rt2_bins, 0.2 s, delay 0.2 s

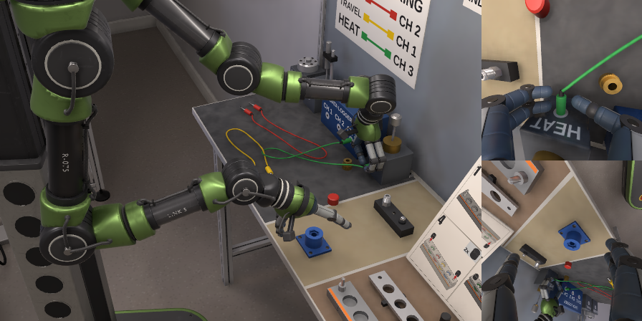R 490 -128 111, 40 30 -87, -90 31 -31, 126, tips 0 -75 146, 12 74 147, -12 74 147. L 682 155 40, 6 -24 -97, -25 93 -25, 26, tips 0 22 130, 12 -21 130, -12 -21 131. Base. Camera 314 -1042 989, 2 80 -60, 100 -4 -2

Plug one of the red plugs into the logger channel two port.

0 128 128 128 128 128 128 0 128 128 128 128 128 128 128 128 128 121 129 140 128 126 124 202 128 128 128 128 128 128 128 128 128 128 128 128
